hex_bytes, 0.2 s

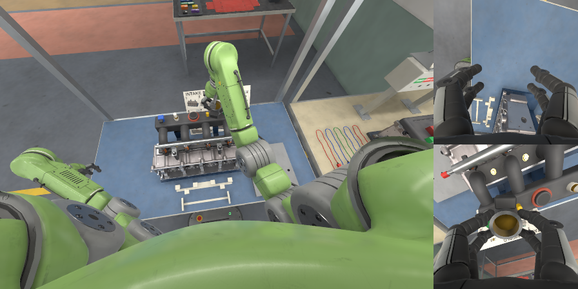R -2 527 457, -5 98 17, -98 -8 18, 37, tips 19 -26 145, 18 27 146, -18 26 145, -18 -25 145. L -554 699 163, 0 100 0, -32 0 95, 84, tips 18 50 146, 18 -50 147, -18 -50 147, -18 50 147. Base. Camera 936, 0 89 45, 100 0 0

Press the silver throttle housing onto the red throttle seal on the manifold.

813A8A8EE8638F461BD2980080080080080080080080080080080080080080080080080080054C800800800800800800800800800800800800800800800
